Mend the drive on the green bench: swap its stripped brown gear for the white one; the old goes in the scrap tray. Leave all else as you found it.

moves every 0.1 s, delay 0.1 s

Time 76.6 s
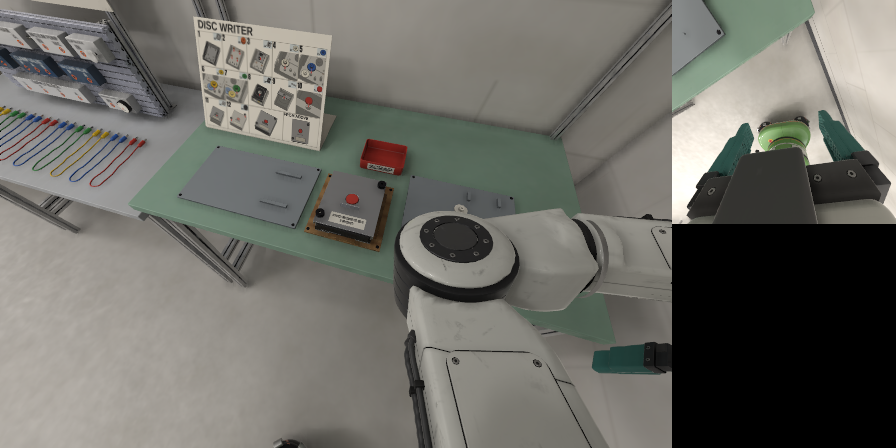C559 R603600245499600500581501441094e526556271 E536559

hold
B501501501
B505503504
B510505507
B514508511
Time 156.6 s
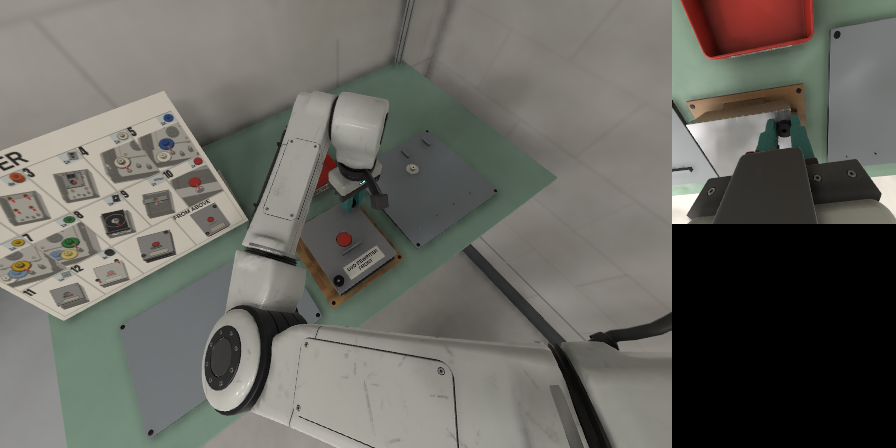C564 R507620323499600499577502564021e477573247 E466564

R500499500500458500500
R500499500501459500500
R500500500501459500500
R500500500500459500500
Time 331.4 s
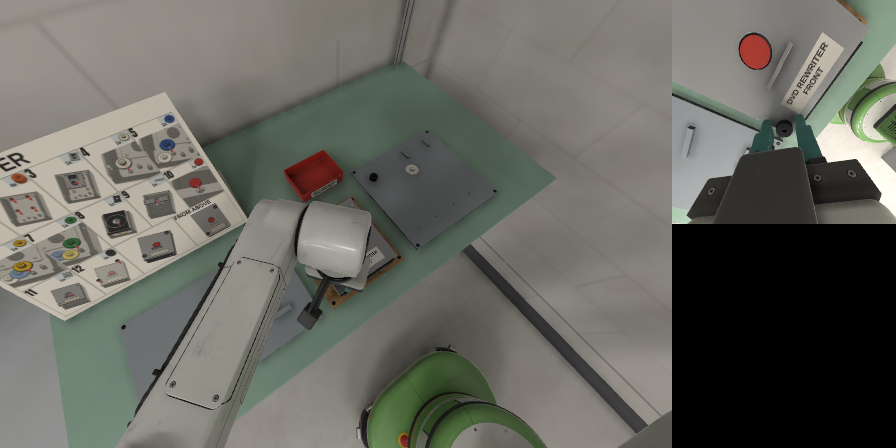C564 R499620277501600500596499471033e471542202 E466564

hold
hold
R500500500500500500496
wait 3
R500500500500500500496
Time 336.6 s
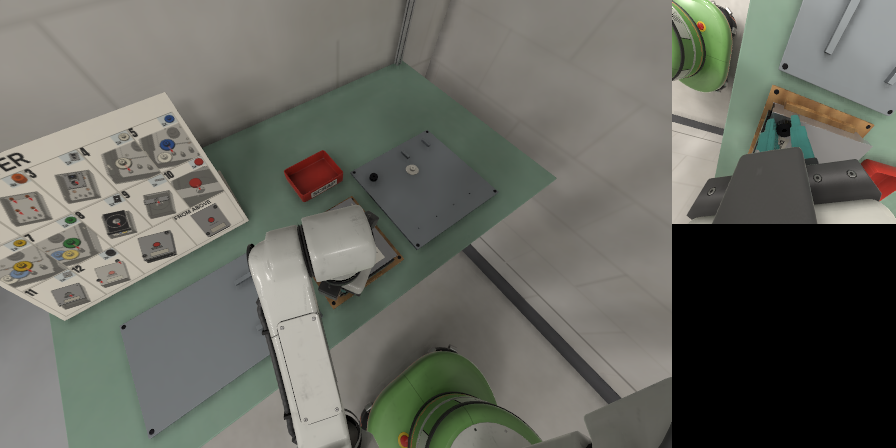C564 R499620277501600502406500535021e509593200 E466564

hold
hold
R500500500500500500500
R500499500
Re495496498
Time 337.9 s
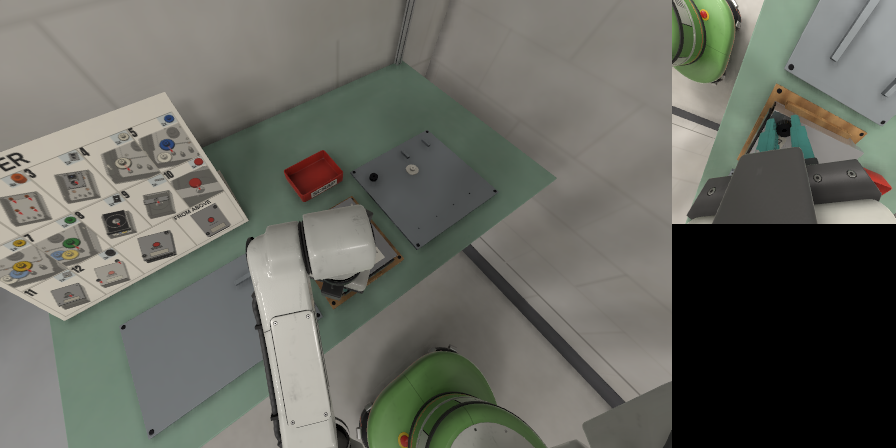C564 R499619277501600502404500529021e505589198 E466564

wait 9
R500500500
hold
R500501500
hold
hold
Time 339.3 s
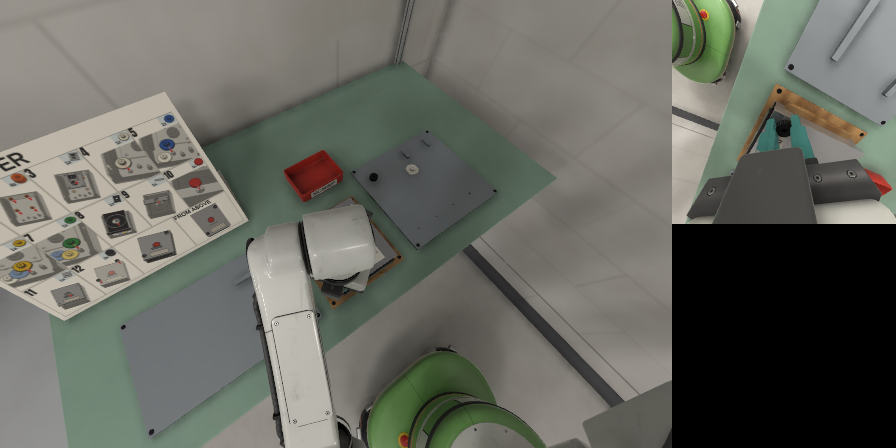C564 R499620277501600502404500529021e505590199 E466564

hold
R500500500500500500514
R500500500500500500512
hold
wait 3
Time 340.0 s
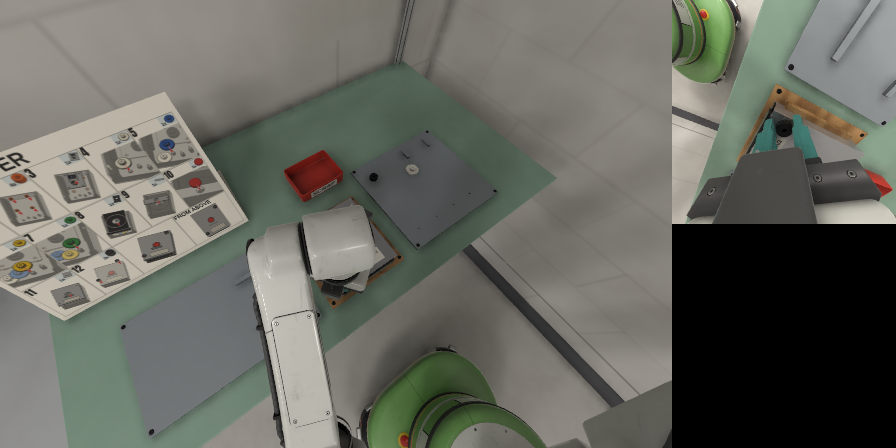C564 R498620277501600502404500529030e506590199 E466564

hold
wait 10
R500499500500505500500
R500499500500517500500
R500500500500527500500
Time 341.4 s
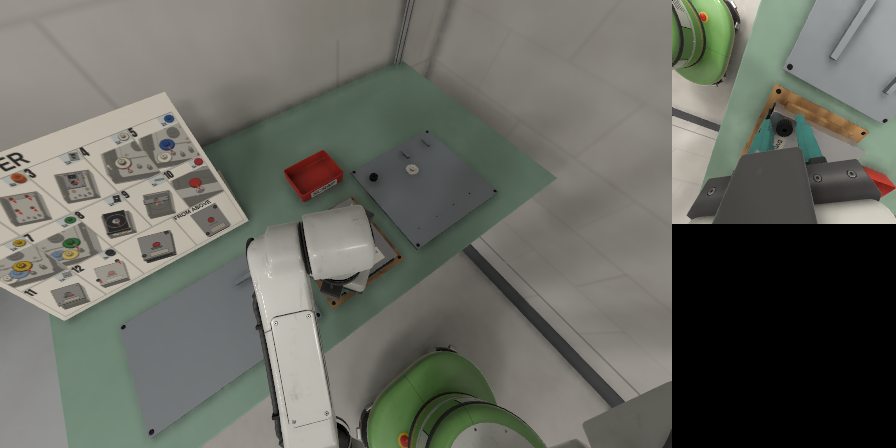C564 R499620278501600502406500534033e505589199 E466564

R501500500500531500500
R501500500501532500500
R501500500501532500500
R500500500500532501500
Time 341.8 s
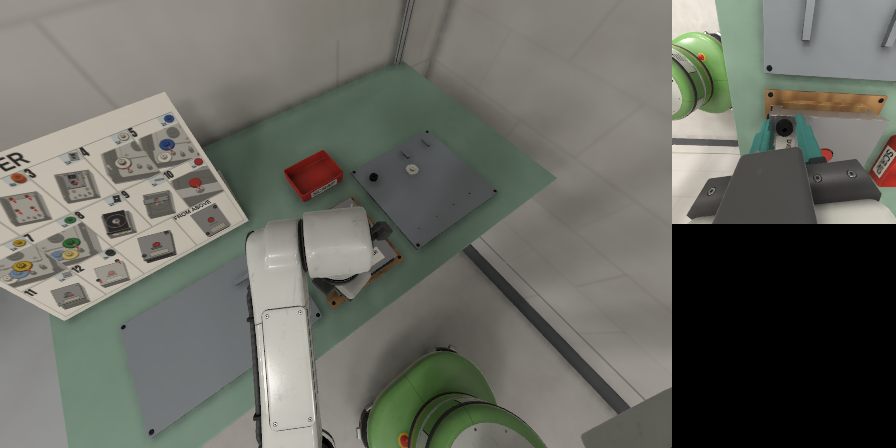C564 R499620278501600502430500572033e499583196 E466564

R500499500500532501500
R500499500500532500500
R500499500501532500500
R500500500501532500500
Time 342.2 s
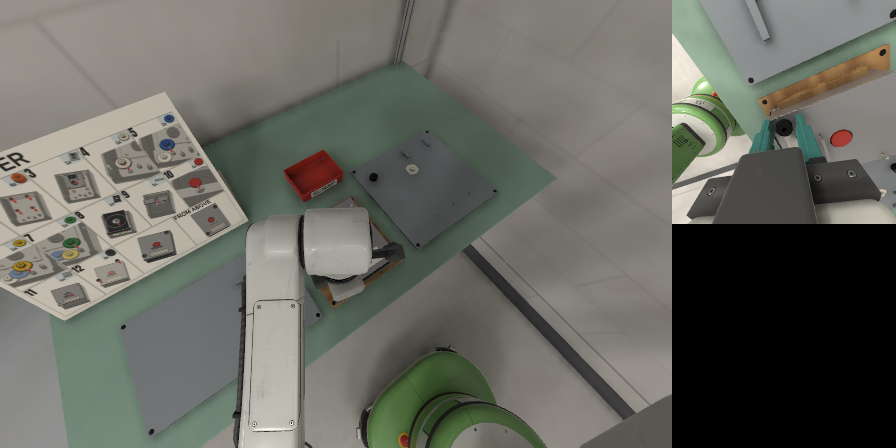C564 R499620278501600501470499595033e492575195 E466564

R500500499500532500500
R500500500500532500500
R500500500500532500500
R500500500500532500500
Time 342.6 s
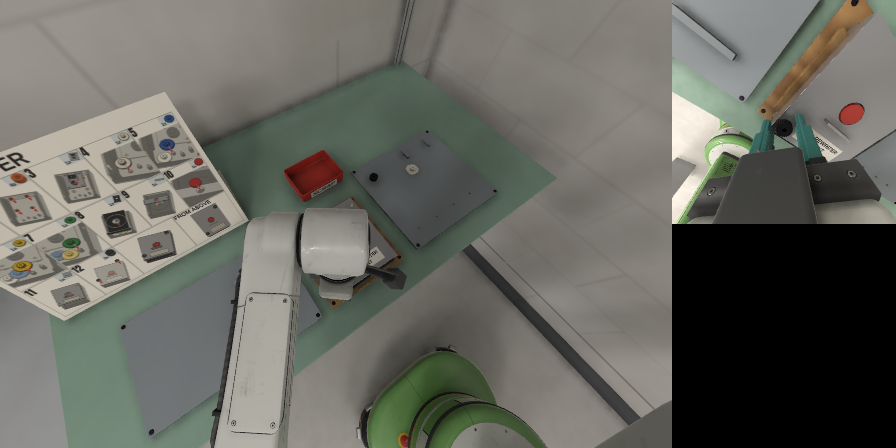C564 R499620278502600501516499599033e486567195 E466564

R500499500500532500500
R501499500501532500500
R501500500501532500500
R500500500500532501500
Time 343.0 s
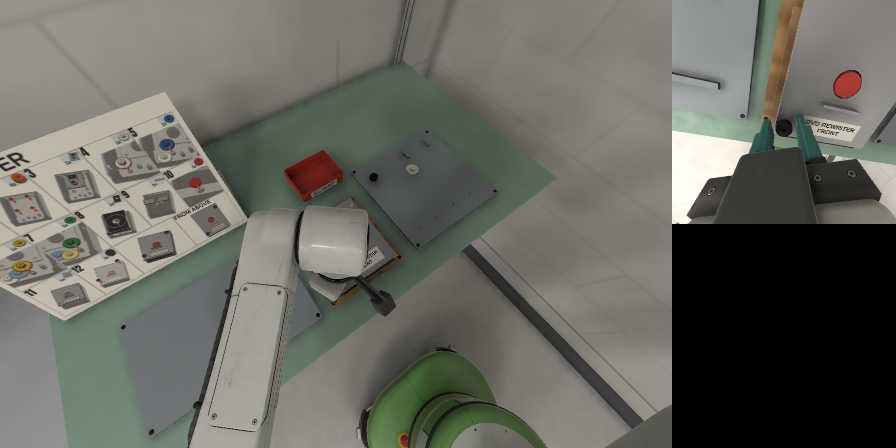C564 R499620278502600501559498581033e481560196 E466564

R500500500500532501500
R500499499500532500500
R500499500501532500500
R500500500501532500500
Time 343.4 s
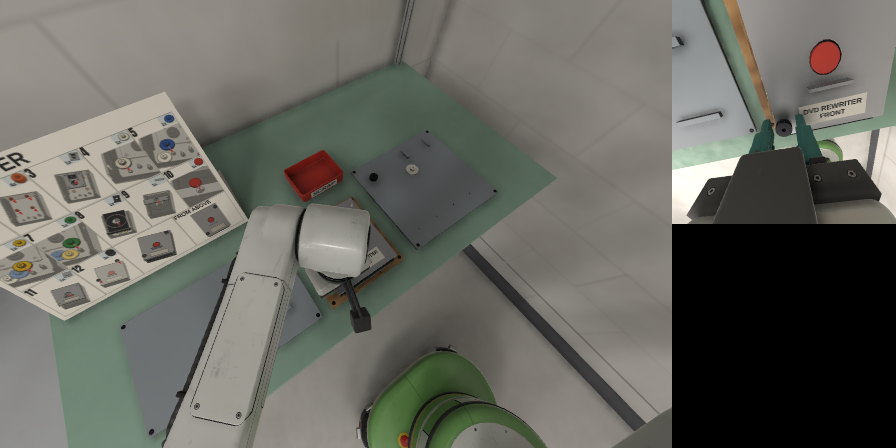C564 R499620277501600500589499546033e477553197 E466564

R500500500500532500500
R500499500500532500500
R500499500500532500500
R500500499500532501500
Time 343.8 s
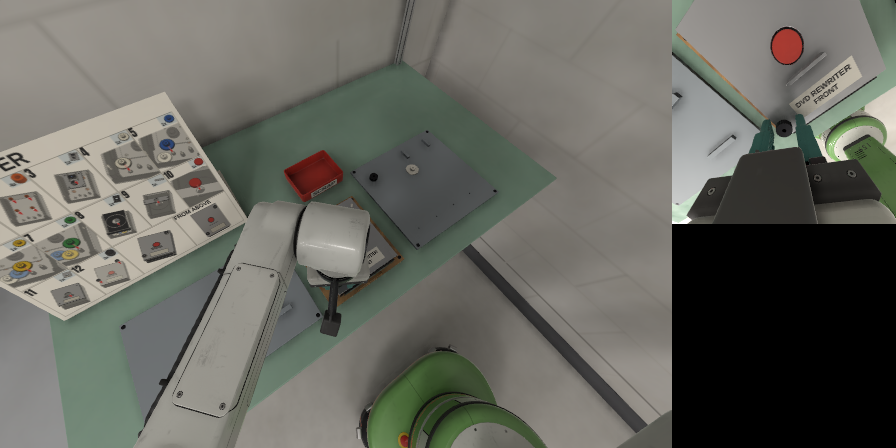C564 R500620277501600500600499501033e473546200 E466564

R500500500500527501500
R500500500500515500500
hold
hold
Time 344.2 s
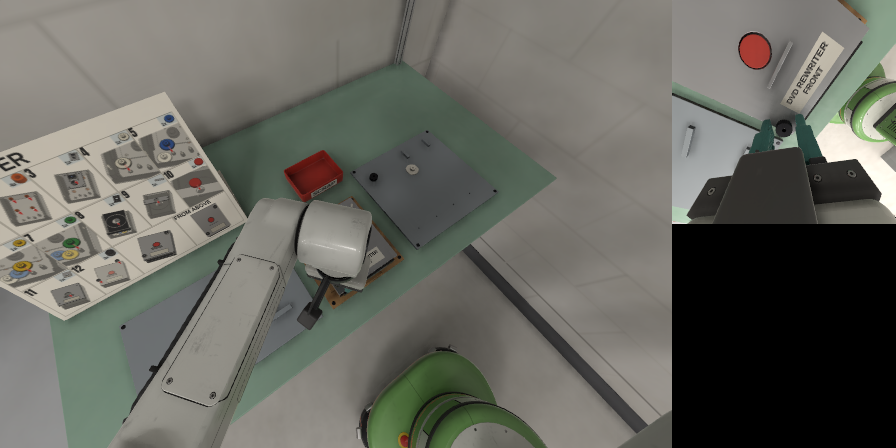C564 R499620277501600500596499471033e470541202 E466564

hold
hold
R501499500
hold
hold
hold
R500500500500500500496
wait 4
R500500500500500500496
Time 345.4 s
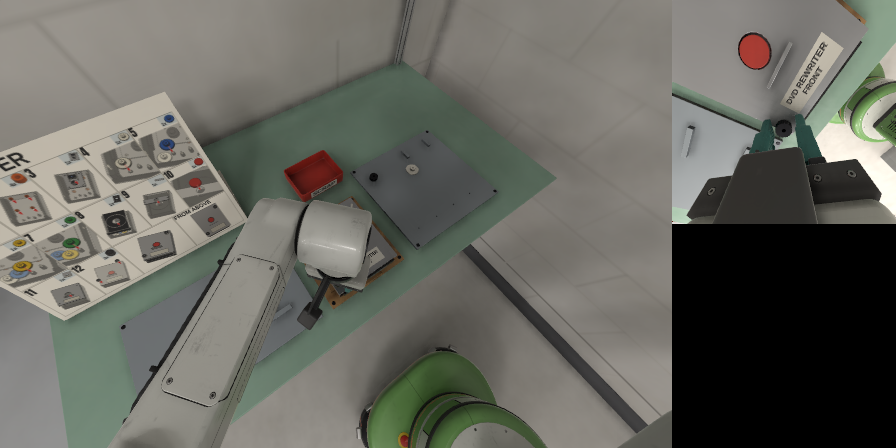C564 R500620277501600500596499471029e470541202 E466564

hold
R500500500500500500496
hold
R500499500500500500496
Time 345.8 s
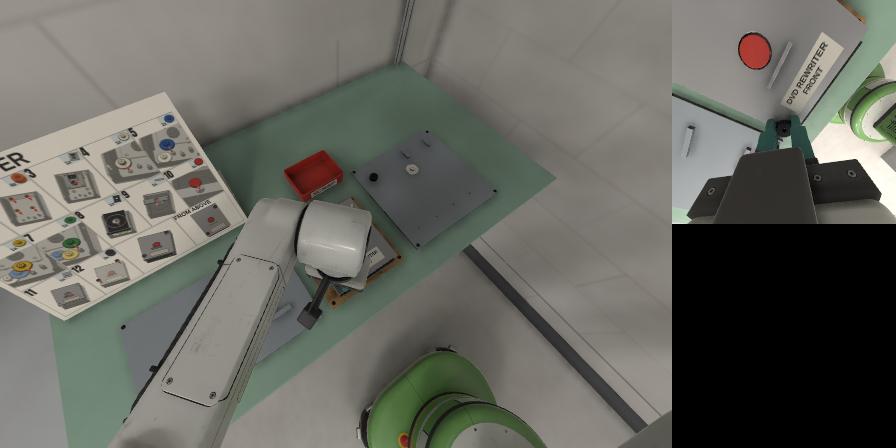C564 R500620277501600500596499471021e470541202 E466564

hold
hold
hold
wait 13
R500500499500494500500
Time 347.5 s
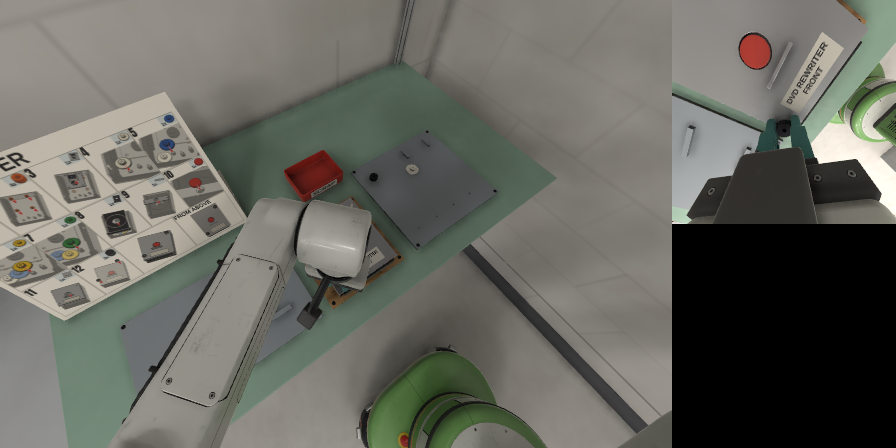C564 R500620277501600500596499471021e470541202 E466564

R500500499500479500500
R501500500500465500500
R501500500500459500500
R501499500500459499500
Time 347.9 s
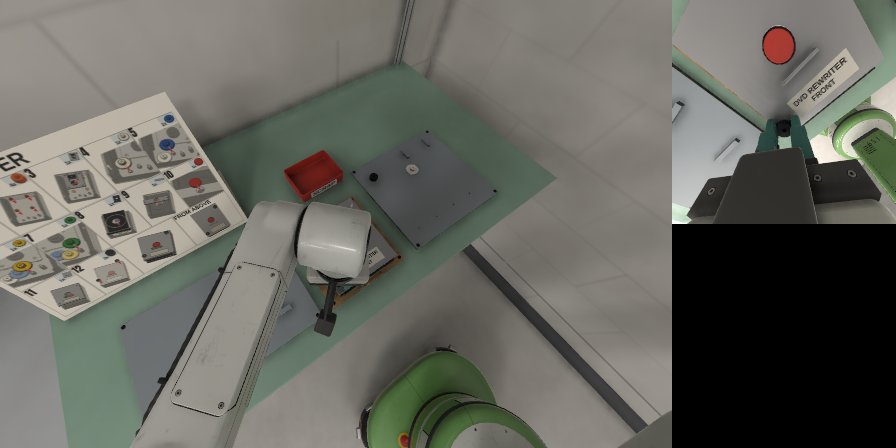C564 R500620277501600500600499505021e473545200 E466564

R500499500500459499500
R500500500499459499500
R500500500499458500500
R500500500499458500500
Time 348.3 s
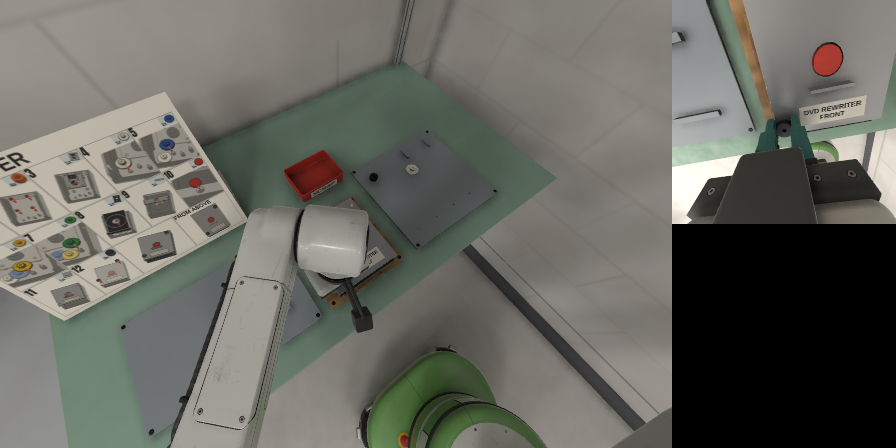C564 R499620278502600500580498560021e478555197 E466564

R500500500500459500500
R500500500500459500500
R500499500500459500500
R501499500499459499500
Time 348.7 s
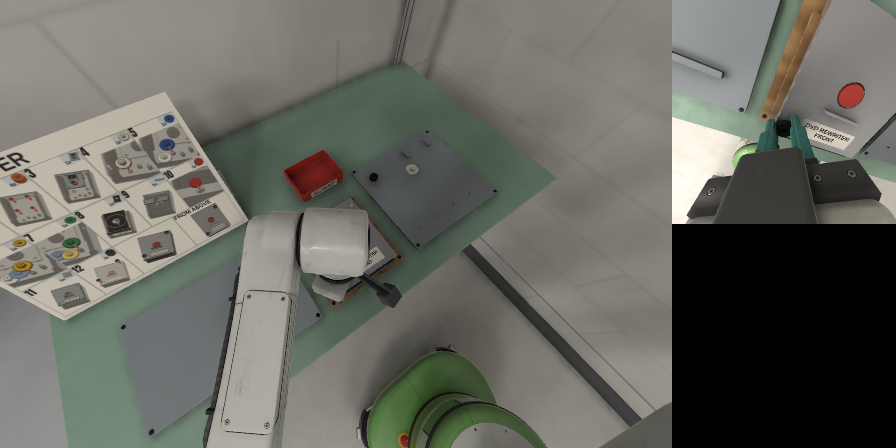C564 R499620278501600501532499595021e485565195 E466564

R501500500499459499500
R500500500500459500500
R500500500500459500500
R501500500500458500500
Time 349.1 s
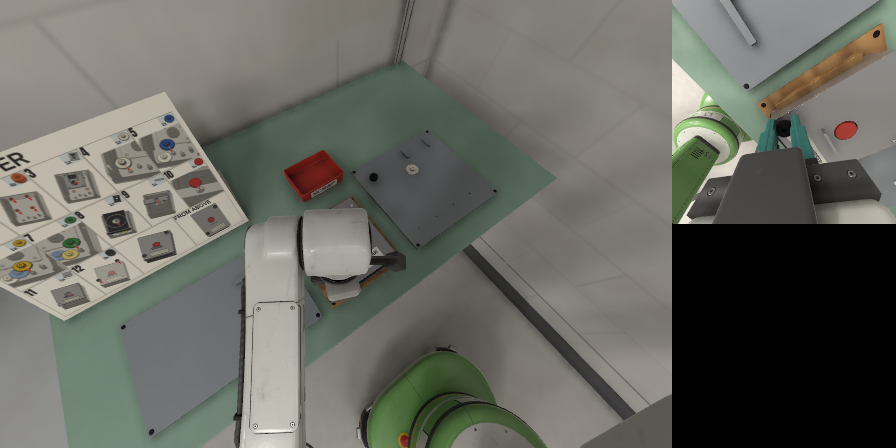C564 R499620278501600502473499596021e493575195 E466564

R501500500499458499500
R501500500499459499500
R500500500500459499500
R500499500500459500500
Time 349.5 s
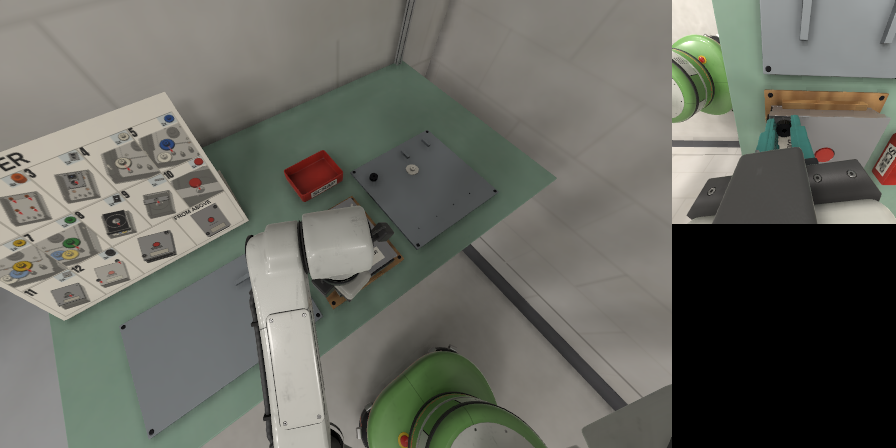C564 R499620278501600502423500564021e502586197 E466564

R500499500499465500500
R500500500499480500500
hold
hold
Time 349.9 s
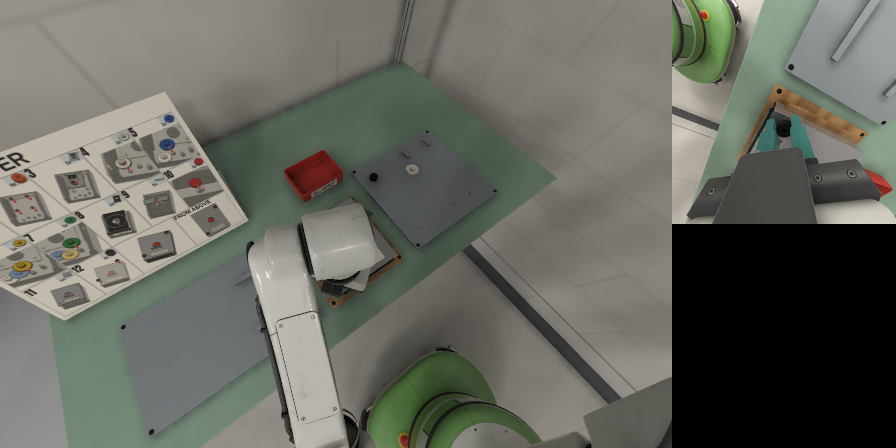C564 R499620277501600502404500529021e509592200 E466564

R500500500500500500500
R500499500
Re495496498
hold
R500499500e493494497
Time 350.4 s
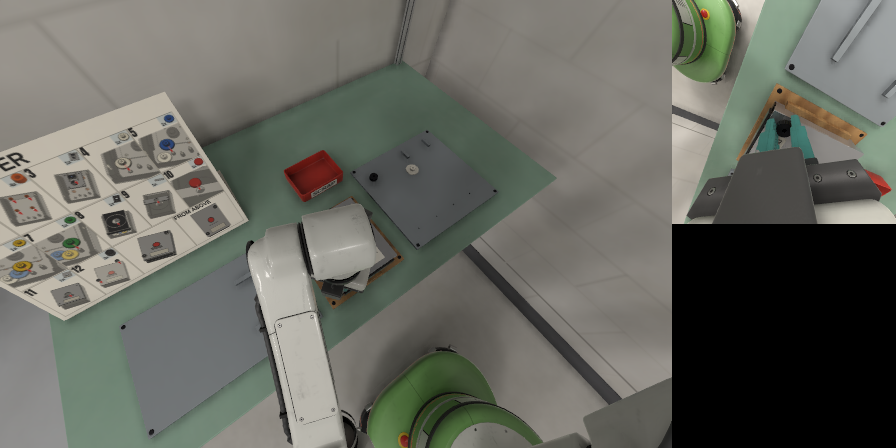C564 R499620277501600501404500528021e508592200 E466564

Re493493497
R500499500
Re494494497
R500498500
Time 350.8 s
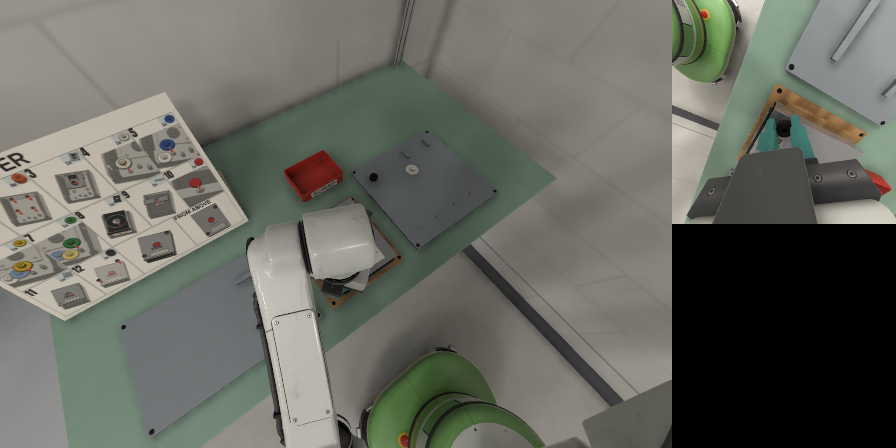C564 R499620278501600502404500529021e506590199 E466564

R500498500e493494498
Re493494498
R500499500
Re495494498
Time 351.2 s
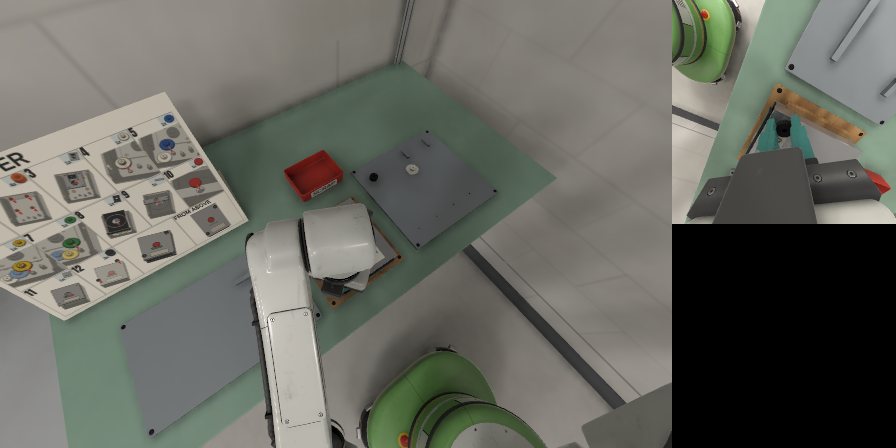C564 R499619277501600501404500529021e503587198 E466564

R500499500
hold
hold
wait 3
R500495500e494496500
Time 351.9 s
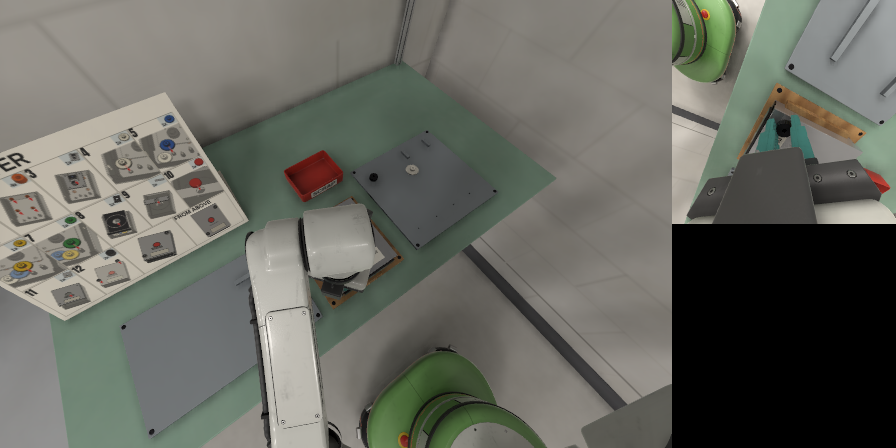C564 R499619278501600502404500529021e501586198 E466564

R501489500e487491501
R502485502500502500500e481485502
R503484504500504500500e476480504
R504488508500508500500e473477507
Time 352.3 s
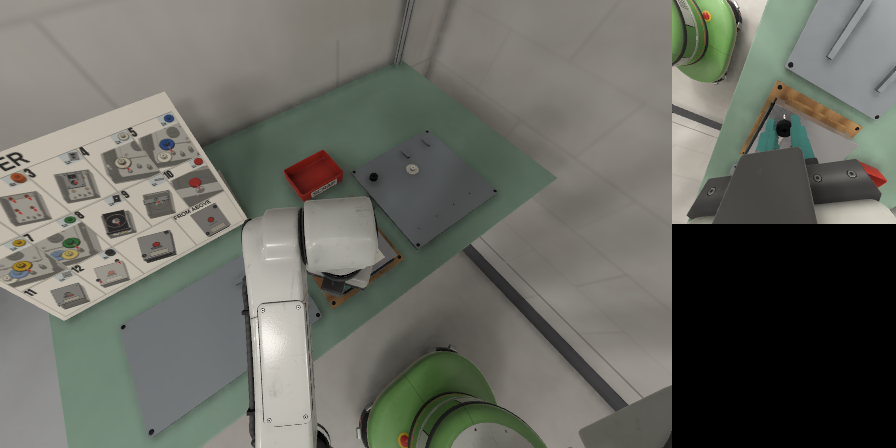C564 R499614278501600502405500530021e497582198 E466564

R506494511500512500500e473476509
R508498514500516500500e474477513
R510500515500518500500e478484517
R511501516500519500500e484491519
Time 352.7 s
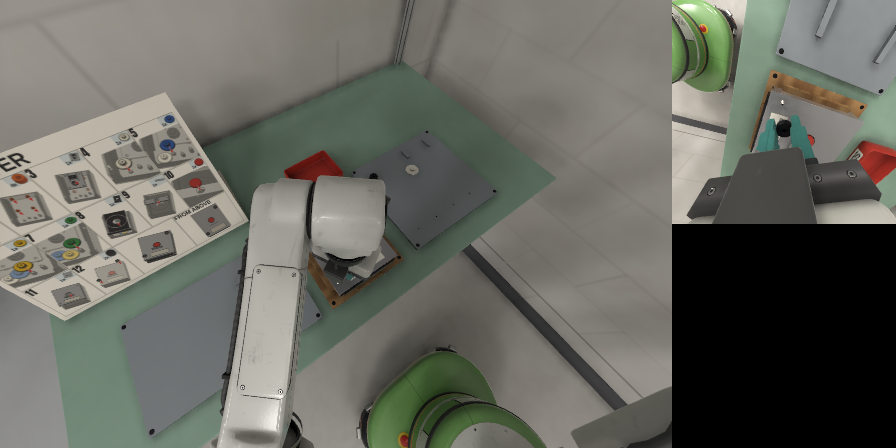C564 R502612283501600501412500547021e486573202 E466564

R511501516500519500500e487495520
R510501517500519500500
R509501517500519500500
R509500517501519500500
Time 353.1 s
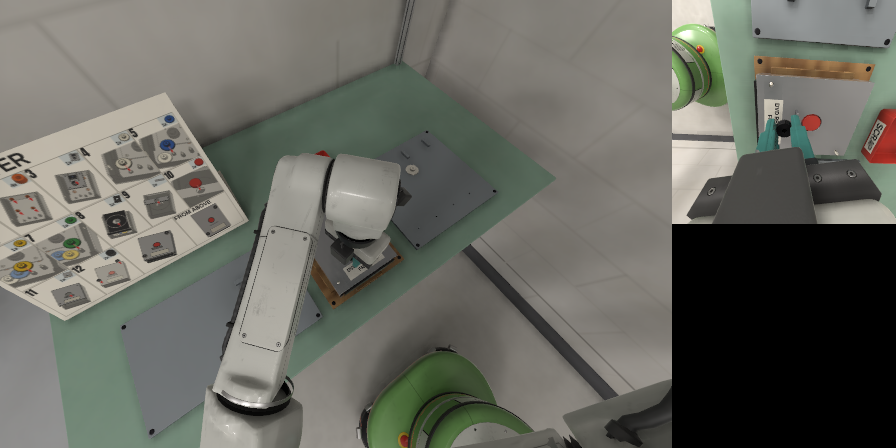C564 R506613290501600500428500570021e479570211 E466564

R509500517501519500500e484486524
R510500517500519500500e480478527
R510499516500519500500e484481527
R511499516500519500500
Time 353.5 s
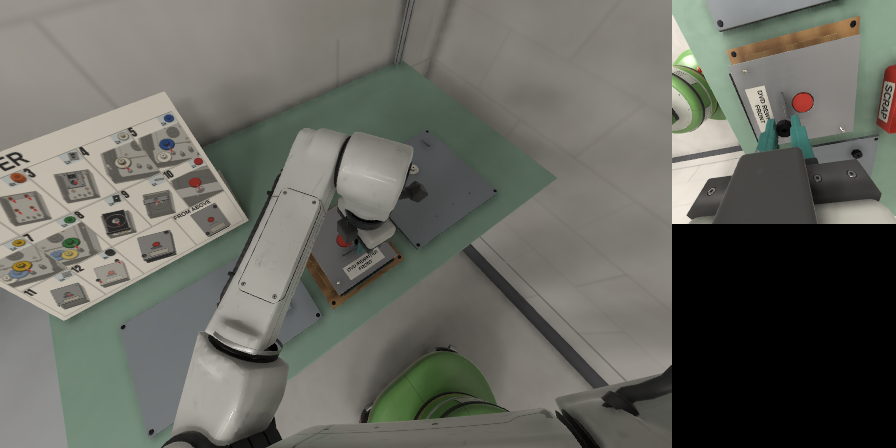C564 R510612297501600500450500587021e473564222 E466564

R511500516500519500500
R510500517500519500500
R510500517500519500500
R511500517500519500500
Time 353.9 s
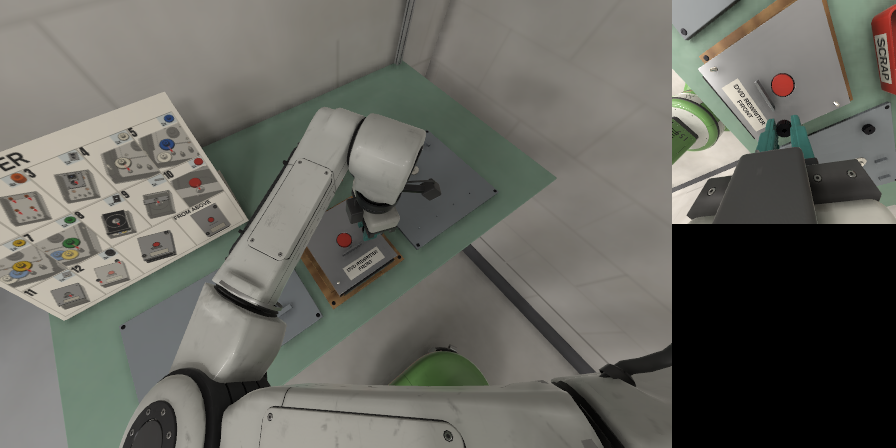C564 R515613304501600500476500597021e470561233 E466564

R511500517500519500500
R510500517501519500500e497492526
R510500517501519500500e497491526
R510499517500519500500e499492525
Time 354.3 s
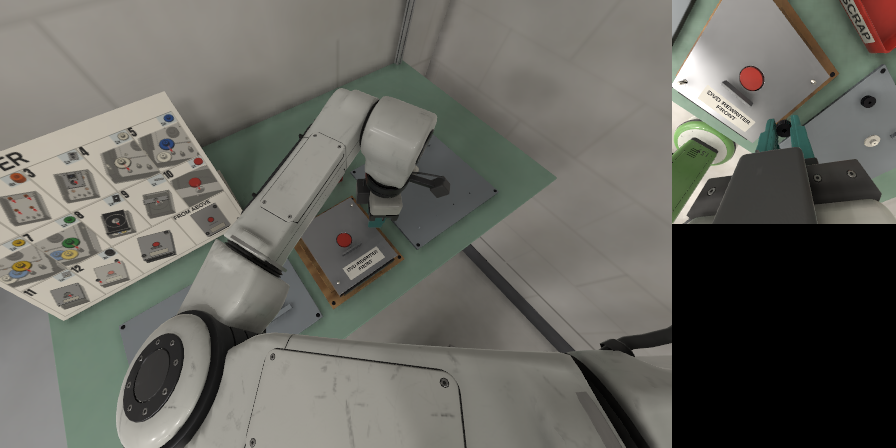C564 R519613311501600500503500600021e469559243 E466564

R510499517500519500500
R509500517500519500500
R510501517500519500500
R510500517500519500500
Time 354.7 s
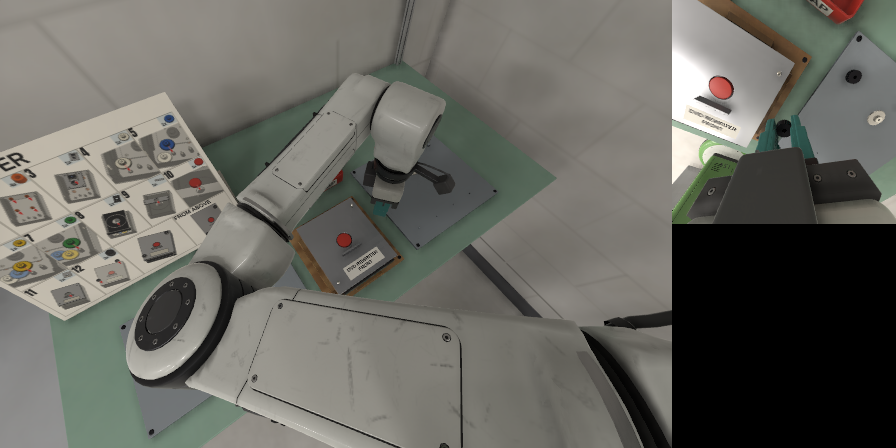C564 R523613318500600500531500595021e469556254 E466564

R511500516500519500500
R510499516500519500500
R510500516501518501500e503491523
R510500517501518501500
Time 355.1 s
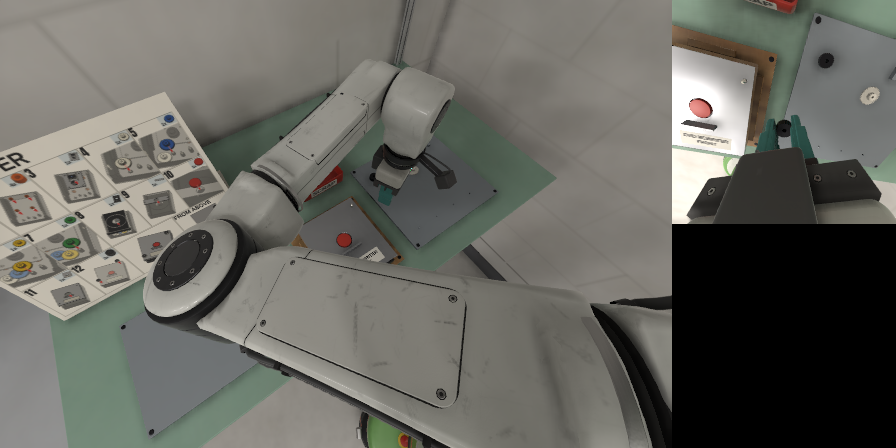C564 R528613325500600499556501583021e470554264 E466564

R510500517500519500500
R510499516500519500500
R509501514500518500500
R508508512500514500500
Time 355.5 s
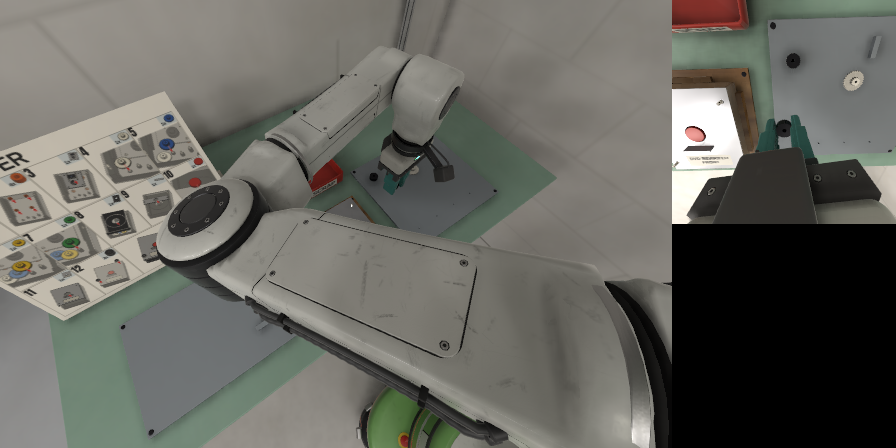C564 R532613332499600500576501565021e472551273 E466564

R506515510500510500500e508510508
R503522505500506500500
R501526502
R499525500
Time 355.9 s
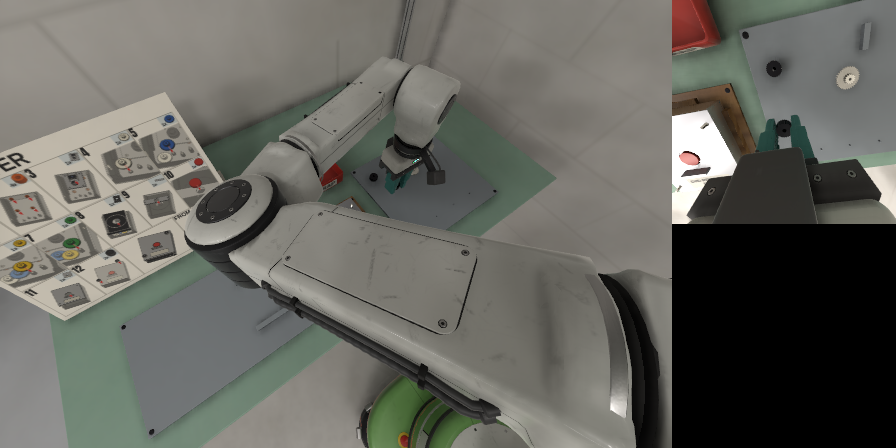C564 R534620335499600499584501555021e475554277 E466564

R499521500
R500516500
R501511500
hold
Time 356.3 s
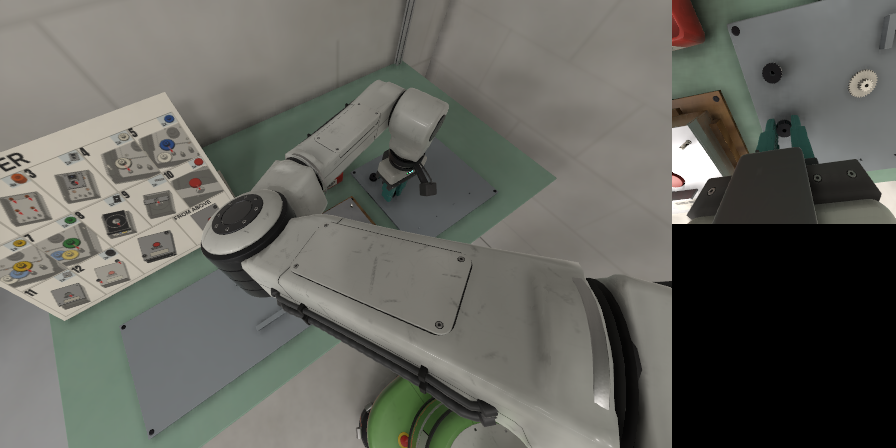C564 R534629335500600499584501555021e477559275 E466564

R500501499
hold
R500500500
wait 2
R500500500
hold
R500501500
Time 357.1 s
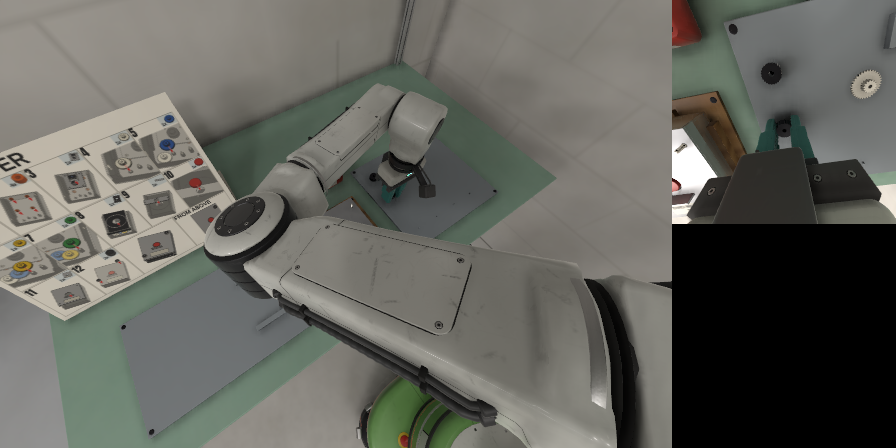C564 R534630335500600499584501555021e477560275 E466564

R500501500
R500501500
R500501500
hold
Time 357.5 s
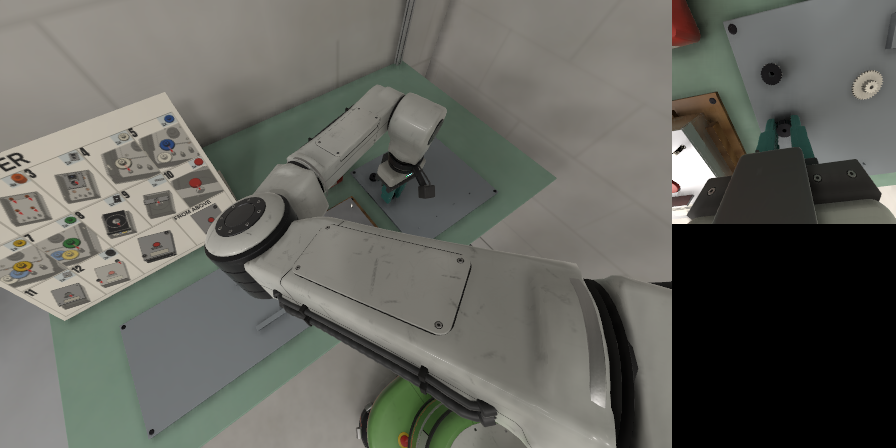C564 R534630335500600499584501555021e477560275 E466564

R500501499
R500501499
hold
R500501500
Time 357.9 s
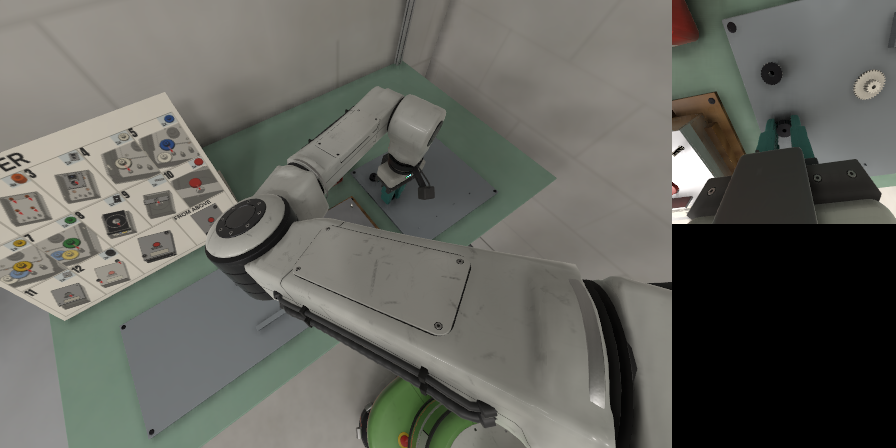C564 R534631335500600499584501555021e477561275 E466564

hold
R500501500
R500500500
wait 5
R500500500500500500515
hold
hold
hold
hold
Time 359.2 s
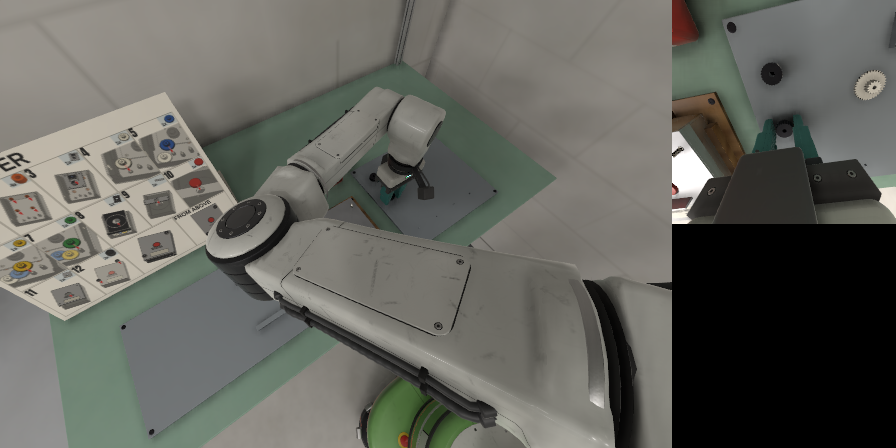C564 R534631335500600499584501555031e477561275 E466564

hold
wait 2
R499495500
R499489499
R500482500
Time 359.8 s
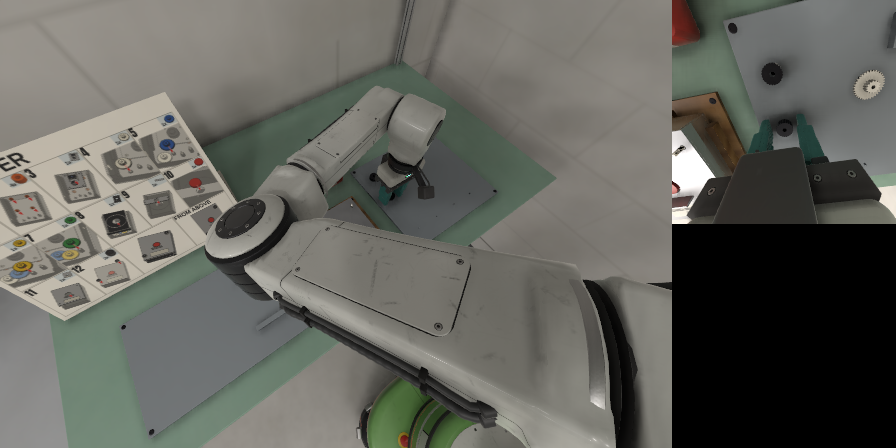C564 R534630335500600499584501555036e477560275 E466564

R500477500500500500496
R498472497
R495470494500502500500
R494477491500508500500
